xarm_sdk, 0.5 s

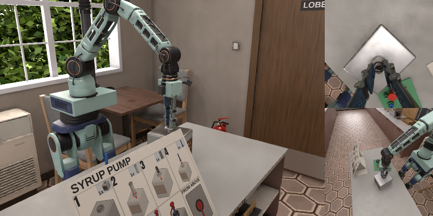R 540 75 190, 0 0 -100, 94 -34 0, 21. Camera 1215 -774 598, -62 73 -30, 77 64 -1
arm.set_servo_cartesian([540.5, 75.1, 190.3, 179.9, -0.2, 70.0])
arm.set_gripper_position(132)

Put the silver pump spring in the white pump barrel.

arm.set_servo_cartesian([540.3, 75.1, 190.6, 179.9, -0.2, 70.0])
arm.set_gripper_position(225)
